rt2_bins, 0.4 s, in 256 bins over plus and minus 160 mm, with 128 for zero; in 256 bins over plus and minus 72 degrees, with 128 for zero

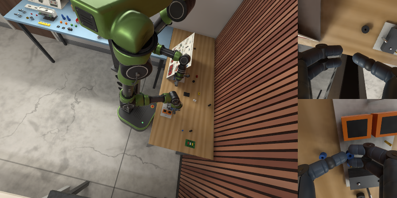R 352 -15 20, -7 -1 -100, -96 -26 7, 1, tips 0 -9 129, 12 10 131, -12 8 130. L 251 174 150, -5 9 -99, 39 -91 -10, 16, tips 0 17 130, 12 -16 130, -12 -16 130. Base. Camera 254 -494 1069, -11 39 -91, 86 50 11

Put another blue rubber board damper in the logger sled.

0 128 128 119 128 128 128 255 128 128 128 128 128 128 128 128 128 128 128 128 128 128 128 223 128 128 128 128 128 128 128 128 128 128 128 128
